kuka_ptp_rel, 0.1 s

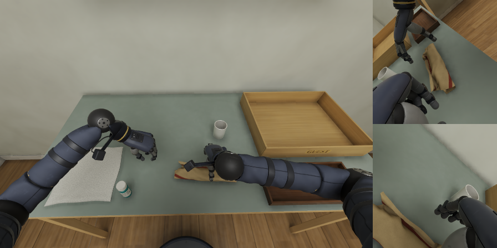R joints 46 39 -80 126 15 -87 79, 424 -89 96, 0 0 -100, 100 6 0, 96, tips 15 -9 123, 21 102 125, 4 104 125, -12 104 122, -28 102 103. L joints 29 41 -34 108 -101 82 131, 433 149 127, 0 0 -100, 2 100 0, 11, tips 15 -28 124, 15 -65 125, 6 -43 74, -10 -40 66, -22 -39 60. Torso joints 805. Base. Head 0 49. Camera 128 0 674, 66 0 -75, 0 -100 0

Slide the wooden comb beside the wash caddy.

R: PTP_REL {A1 -0.62, A2 -0.43, A3 -0.26, A4 -0.64, A5 -0.86, A6 0.03, A7 0.52}
R: GRIP(87.7)
R: SET_thumb({thumb_x 0.0, thumb_y 2.2, thumb_z 0.2})
R: SET_index({index_x 0.0, index_y -2.3, index_z -0.2})
R: SET_middle({middle_x 0.0, middle_y -1.4, middle_z 0.0})
R: SET_ring({ring_x 0.0, ring_y -2.7, ring_z -0.1})
R: SET_little({little_x -0.3, little_y -1.1, little_z 0.1})
